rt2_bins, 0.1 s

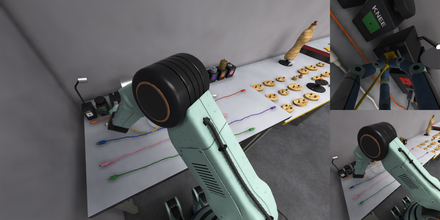R 603 249 49, 83 4 -55, 32 -85 42, 7, tips 0 -9 147, 14 8 147, -9 4 147. Base. Camera 52 181 593, 62 -24 -75, -37 -93 0

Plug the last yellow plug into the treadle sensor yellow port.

0 129 128 128 128 128 128 255 128 128 128 128 128 128 129 128 128 128 128 128
